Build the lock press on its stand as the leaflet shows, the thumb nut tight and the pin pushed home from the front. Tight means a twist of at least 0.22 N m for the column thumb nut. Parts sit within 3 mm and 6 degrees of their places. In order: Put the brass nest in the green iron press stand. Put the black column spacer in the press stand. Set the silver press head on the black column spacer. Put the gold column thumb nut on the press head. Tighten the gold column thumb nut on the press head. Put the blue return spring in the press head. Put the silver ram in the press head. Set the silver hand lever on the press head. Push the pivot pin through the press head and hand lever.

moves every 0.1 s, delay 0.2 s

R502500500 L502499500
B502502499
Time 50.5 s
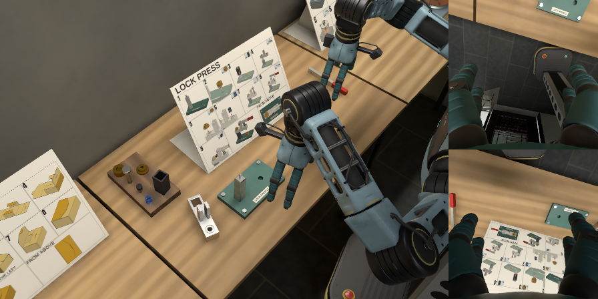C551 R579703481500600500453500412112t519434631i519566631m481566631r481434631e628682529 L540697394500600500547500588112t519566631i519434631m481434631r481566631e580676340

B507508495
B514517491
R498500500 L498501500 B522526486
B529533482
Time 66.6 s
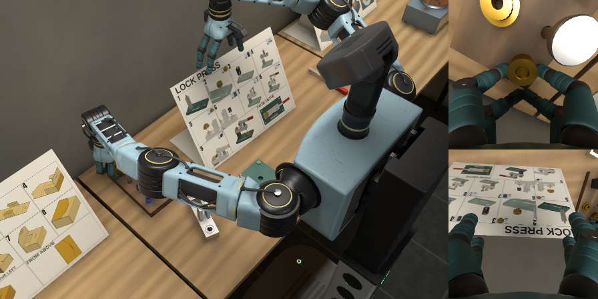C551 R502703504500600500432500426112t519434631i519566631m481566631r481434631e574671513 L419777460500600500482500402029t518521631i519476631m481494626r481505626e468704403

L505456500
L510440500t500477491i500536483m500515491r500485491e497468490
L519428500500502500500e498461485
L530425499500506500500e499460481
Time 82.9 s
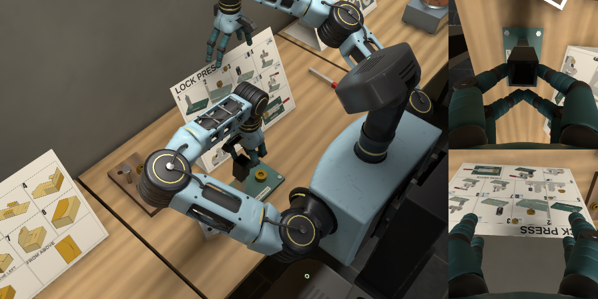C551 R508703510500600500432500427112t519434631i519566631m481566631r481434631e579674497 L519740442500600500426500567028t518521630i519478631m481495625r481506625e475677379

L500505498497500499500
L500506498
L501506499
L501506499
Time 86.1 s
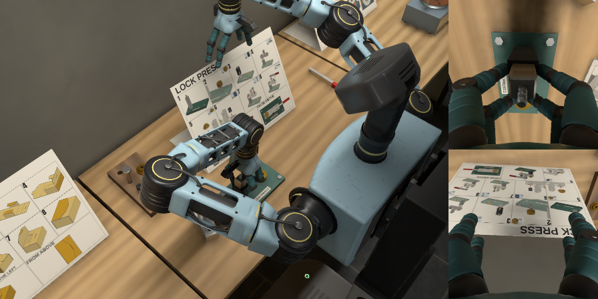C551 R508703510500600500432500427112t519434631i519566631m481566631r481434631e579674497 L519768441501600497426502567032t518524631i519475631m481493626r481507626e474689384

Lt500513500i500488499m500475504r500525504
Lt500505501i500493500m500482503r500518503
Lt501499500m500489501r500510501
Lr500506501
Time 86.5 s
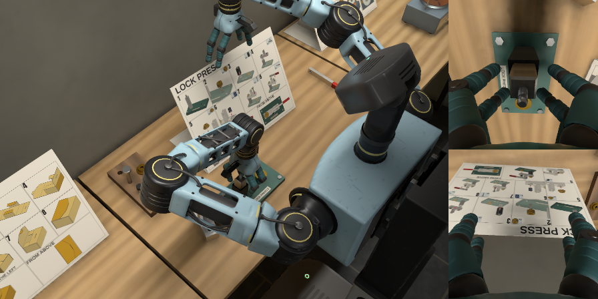C551 R508703510500600500432500427112t519434631i519566631m481566631r481434631e579674497 L519767441501600497426502567059t518539631i519464631m481473630r481527629e474689384

hold
hold
L501494500
L500484499
L498469498500497500500e500485490
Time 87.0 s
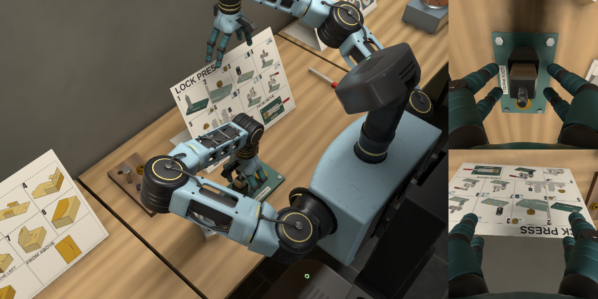C551 R508703510500600500432500427112t519434631i519566631m481566631r481434631e579674497 L519767441501600497426502567060t519538631i519461631m481463631r481537631e474689384

L493455494500492500500e499479482
L490453492500482500500e499478478
L489463492500470500500e499483479
L490476492500460500500e500488483
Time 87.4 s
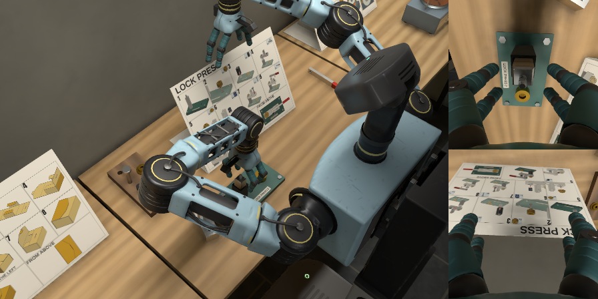C551 R508703510500600500432500427112t519434631i519566631m481566631r481434631e579674497 L518759440501600498424502565060t519538631i519461631m481463631r481538631e474685381

L490485493500454500500e500491485
L490489493500453500500e500492486
L490491494500453500500e500493487
L490492493500454500500e500493487
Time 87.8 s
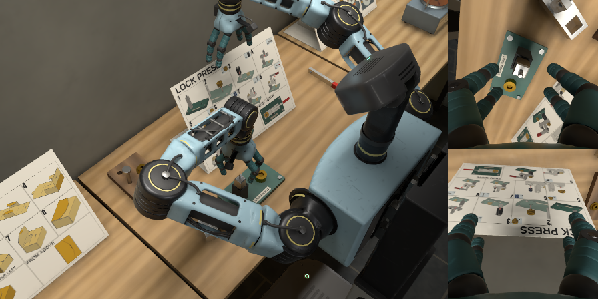C551 R508703510500600500432500427112t519434631i519566631m481566631r481434631e579674497 L514749438502600499404502529060t519538631i519461631m481463631r481538631e473680374

L490492493500453501500
L490494492500453501500
L489495492500453500500
L488496492500454500500e501496486
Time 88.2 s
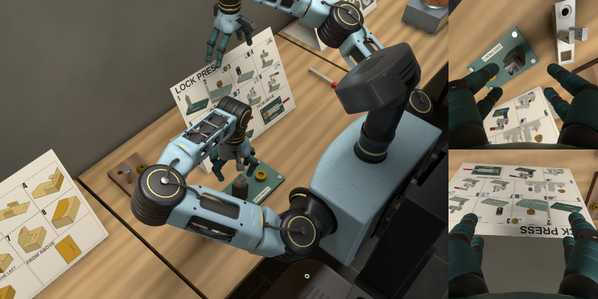C551 R508703510500600500432500427112t519434631i519566631m481566631r481434631e579673497 L510746436502600500403502474060t519538631i519461631m481463631r481538631e473677369

L488497492500454500500e502495487
L489497492499453500500e502494488
L489498491499453500500e501496488
L489499491500453500500e501497488
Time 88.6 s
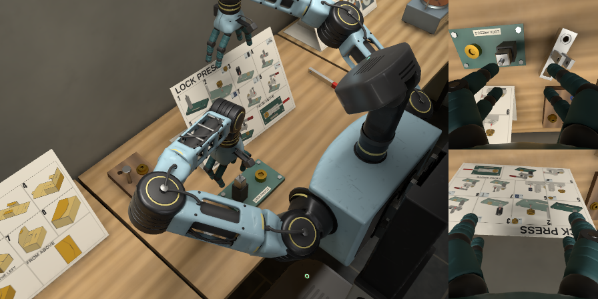C551 R508703510500600500432500427112t519434631i519566631m481566631r481434631e579674497 L506745433501600501431502427060t519538631i519461631m481463631r481538631e474676364

L488500491500454501500e501498488
L488500492500454501500e502498489
L488500492499453500500e502498490
L488501492500453500500
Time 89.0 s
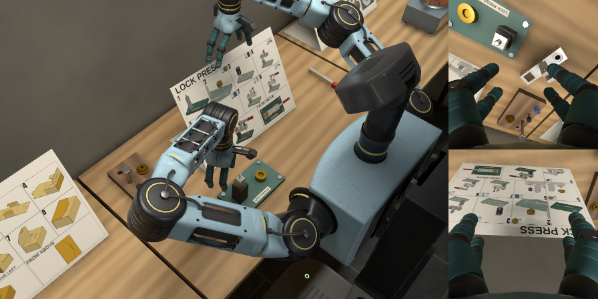C551 R508703510500600500432500427112t519434631i519566631m481566631r481434631e579673497 L502744431501600501474502403060t519538631i519461631m481463631r481538631e474675360

L488502492500453500500
L489504492500454501500
L489504492499454500500e501499493
L489505492499453500500e501498494
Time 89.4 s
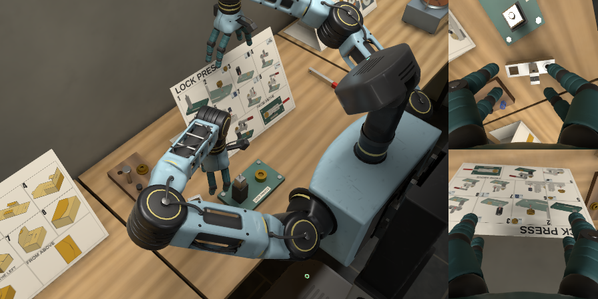C551 R508703510500600500432500427112t519434631i519566631m481566631r481434631e579674497 L497745428500600501535501406060t519538631i519461631m481463631r481538631e475674355

L490506493500453500500e501498494
L491508493500453501500e501500495
L492509494500454500500
L492510495500453500500e497509496
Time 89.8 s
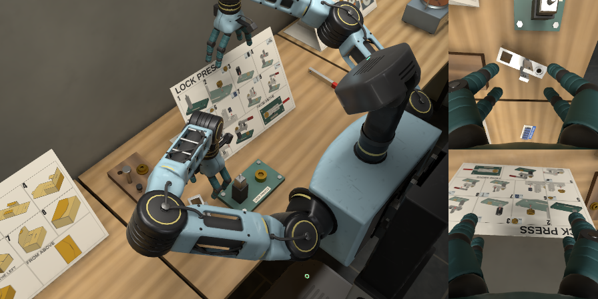C551 R508703510500600500432500427112t519434631i519566631m481566631r481434631e579674497 L493747425500600501579500439060t519538631i519461631m481463631r481538631e475674353

L493511495500453500500e496511497
L494513496500454500500e496510498
L495515496500456500500e495514499
L497516497500462500500e495514500
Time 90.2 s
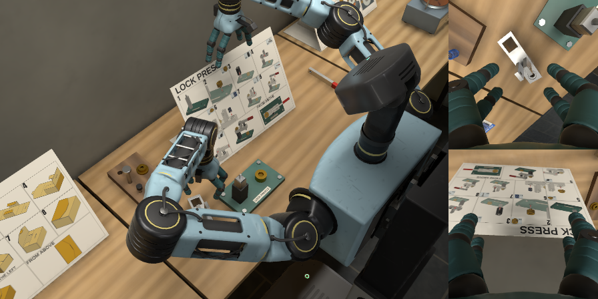C551 R508703510500600500432500427112t519434631i519566631m481566631r481434631e579674497 L490750424500600501599500483060t519538631i519461631m481463631r481538631e474676351

L498518497500471500500
L499515498500482500500
L500509499500491501500
hold
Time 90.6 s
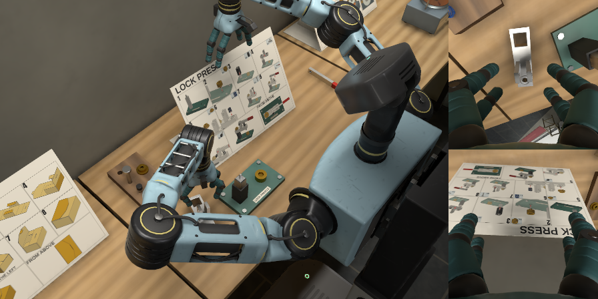C551 R508703510500600500432500427112t519434631i519566631m481566631r481434631e579674497 L488756422500600500593500536060t519538631i519461631m481463631r481538631e473681350

hold
hold
L502508499
L502518499500501499500
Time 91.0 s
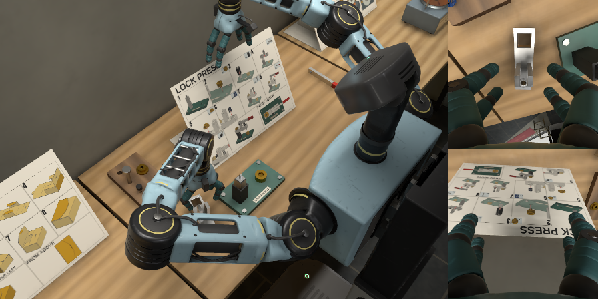C551 R508703510500600500432500427112t519434631i519566631m481566631r481434631e579674497 L488758422499600500590500543060t519538631i519461631m481463631r481538631e472681350

L502532499e495517507
L501541500e493522510
L501545500e493526510
L500542500e494527509
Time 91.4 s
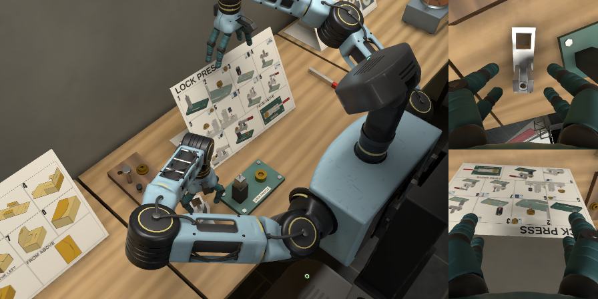C551 R508703510500600500432500427112t519434631i519566631m481566631r481434631e579674497 L488762422500600500590500543060t519538631i519461631m481463631r481538631e472683352

L501534499e496523506
L501524499
L502513499
hold
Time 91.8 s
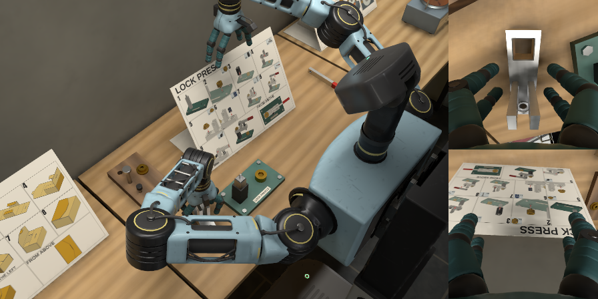C551 R508703510500600500432500427112t519434631i519566631m481566631r481434631e579673497 L488778422501600499591500542060t519538631i519461631m481463631r481538631e470692355

hold
hold
Lt500494500i500506500m500506500r500494500
Lt500488500i500512500m500512500r500488500
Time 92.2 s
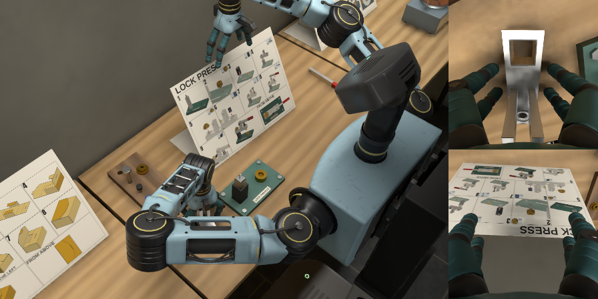C551 R508703510500600500432500427112t519434631i519566631m481566631r481434631e579673497 L488781422500600500591500542060t519538631i519461631m481463631r481538631e469694355

Lt500488500i500512500m500512500r500488500
Lt500488500i500512500m500512500r500488500
Lt500498500i500505499m500504500r500495499
Lt500491497i500516495m500516495r500485495
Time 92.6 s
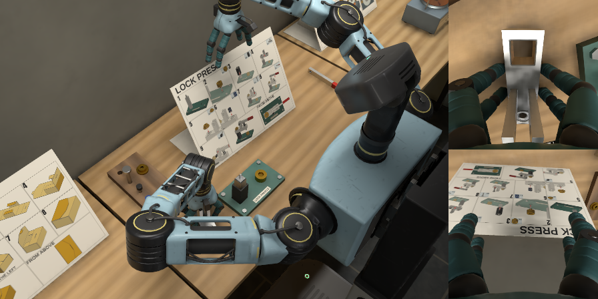C551 R508703510500600500432500427112t519434631i519566631m481566631r481434631e579673497 L488781422500600500591500542040t519527631i519471631m481472631r481528631e469694355

Lt500481493i500529488m500530488r500471488
Lt500475490i500537482m500537482r500464482
Li500536483
Lt500477491r500465483
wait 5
L501498500
hold
hold
L501488500
L502475501
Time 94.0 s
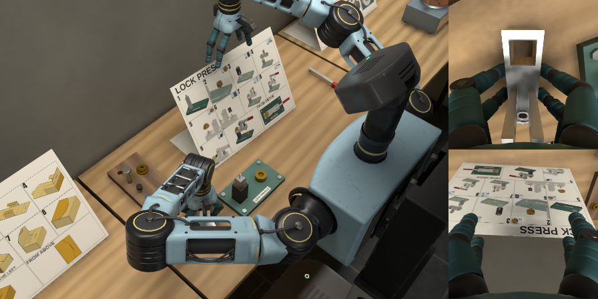C551 R508703510500600500432500427112t519434631i519566631m481566631r481434631e579673497 L488781422500600500591500542033t519524630i519475631m481475630r481524630e469694355

L504456502
L506442503500501500500
L508439504500508500500
L509445504499516500500e505480499
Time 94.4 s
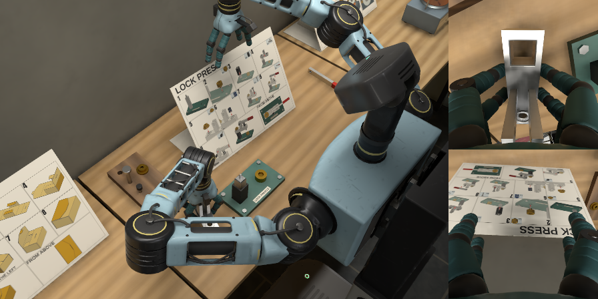C551 R508703510500600500432500427112t519434631i519566631m481566631r481434631e579673497 L488773422500600500591500542033t519524630i519475631m481475630r481524630e470692353

L509459504499525500500e503484503
L508471504499531500500e502488505
L506480504499534500500e501493505
L506485503499535500500e501495506
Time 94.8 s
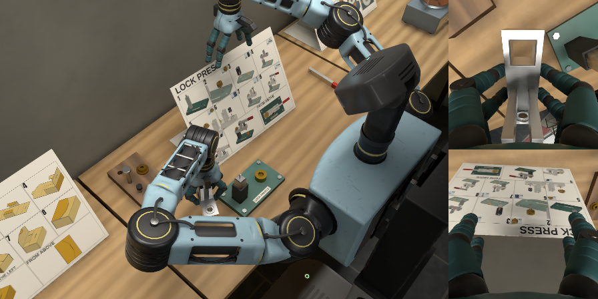C551 R508703510500600500432500427112t519434631i519566631m481566631r481434631e579674497 L491755424500600500597500524033t519524630i519475631m481475630r481524630e471686351

L505486503500535500500e500497505
L506486503500535500500e500496505
L506486503500535500500e500497505
L507487503500535500500e501497506
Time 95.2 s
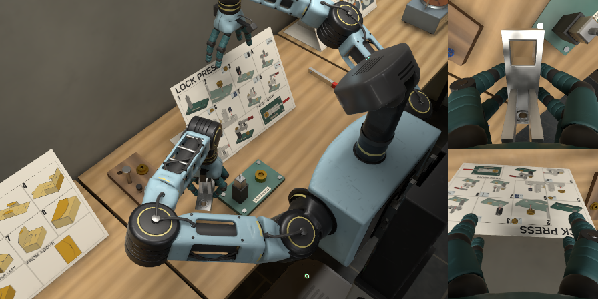C551 R508703510500600500432500427112t519434631i519566631m481566631r481434631e579674497 L492750425500600500599500483033t519524630i519475631m481475630r481524630e472684352

L507487504500535500500e501497506
L507487504499535500500e500497507
L508488504499535500500e500497508
L508488505500535500500e500497509
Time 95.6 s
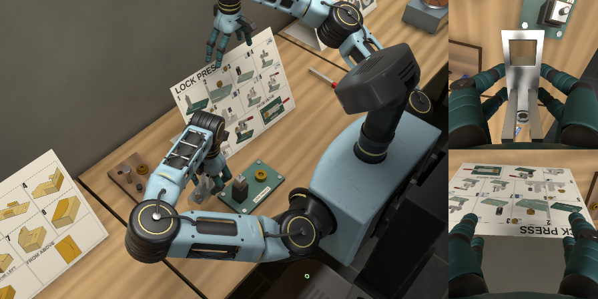C551 R508703510500600500432500427112t519434631i519566631m481566631r481434631e579674497 L494747426500600500586500449033t519524630i519475631m481475630r481524630e472683354

L509489505500535500500e500497508
L509489505500535500500e500497509
L510490505500535500500e500498509
L510490505500535500500e500498510
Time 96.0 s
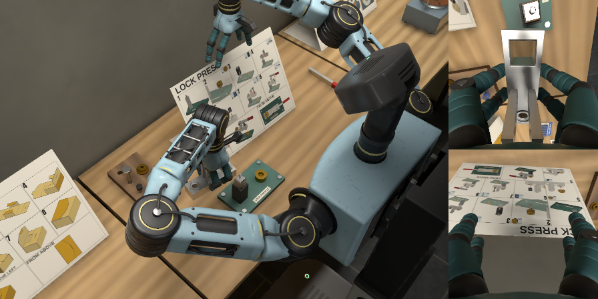C551 R508703510500600500432500427112t519434631i519566631m481566631r481434631e579674497 L496743428500600500553500415033t519524630i519475631m481475630r481524630e472682356

L510490505500535500500e500498510
L511491506500535500500e500498511
L511492506500535500500e501499512
L511493506500535501500e501499512
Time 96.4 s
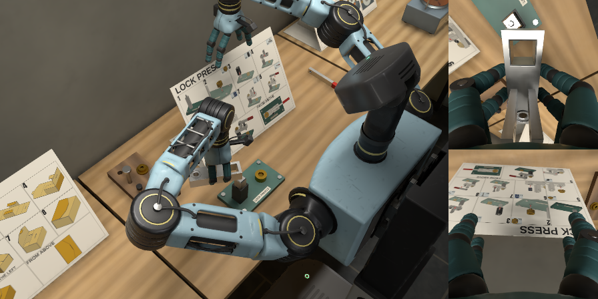C551 R508703510500600500432500427112t519434631i519566631m481566631r481434631e579673497 L499741430500600500519500402033t519524630i519475631m481475630r481524630e472681359

L511493506500535501500e501499512
L512493507500534500500e501499512
L512494507500534500500e501500513
L512495507500535500500e500501513
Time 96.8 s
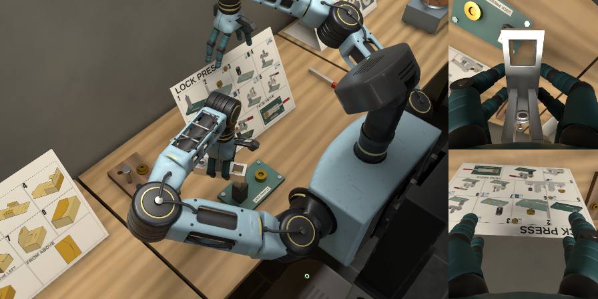C551 R508703510500600500432500427112t519434631i519566631m481566631r481434631e579674497 L503738432499600500473500404033t519524630i519475631m481475630r481524630e472680362

L512496507500535500500e500501513
L512497507500535500500e500501513
L512497507500535500500e501502513
L512497507500535500500e501502513
